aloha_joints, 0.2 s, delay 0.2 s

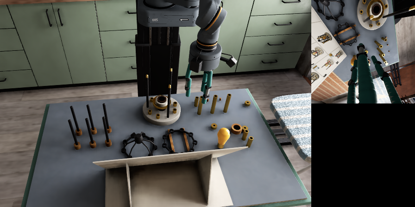R joints -55 56 40 95 -14 52 52, 549 124 216, -1 0 -100, -91 -41 1, 60. Torso joints 880. Base. Camera 1279 -61 863, -72 3 -69, 3 100 1
[-0.960, 0.972, 0.707, 1.661, -0.243, 0.911, 0.900, 0.47, 0.880, 0.000, 0.000, 0.000]

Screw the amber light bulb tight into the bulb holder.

[-0.874, 0.794, 0.784, 1.575, -0.240, 0.914, 0.436, 0.46, 0.880, 0.000, 0.000, 0.000]
